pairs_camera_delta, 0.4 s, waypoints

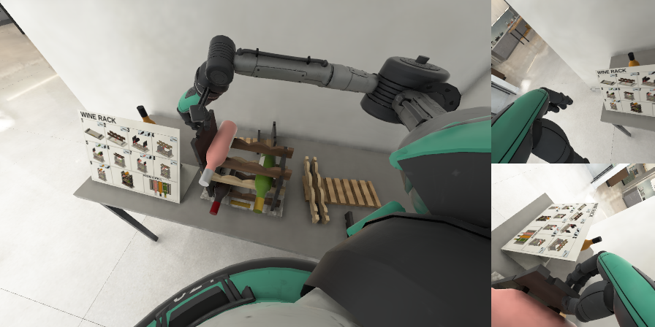R -124 -108 507, 12 42 90, -96 -18 21, 8, tips 16 35 124, 24 57 126, 6 58 125, -10 43 56, -22 42 51. L -532 -91 180, -1 62 78, 45 70 -55, 96, tips 15 12 123, 21 -106 124, 4 -106 125, -13 -107 122, -28 -104 102. Base. Head -27 50. Camera 657, 1 -63 -78

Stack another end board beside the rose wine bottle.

R: position x=+3 y=-13 z=-10 rotation rx=-2.7 ry=-0.9 rz=-0.2 grip=-8 thumb thumb_x=+1 thumb_y=+11 thumb_z=-3 index index_x=-1 index_y=-6 index_z=-3 middle middle_x=+0 middle_y=-4 middle_z=-2 ring ring_x=+0 ring_y=+0 ring_z=+0 little little_x=+0 little_y=+0 little_z=+0 | L: position x=+0 y=-1 z=+1 | base forward=+0 left=+0 turn_left=+0.0 | head pan=+0.1 tilt=+0.0
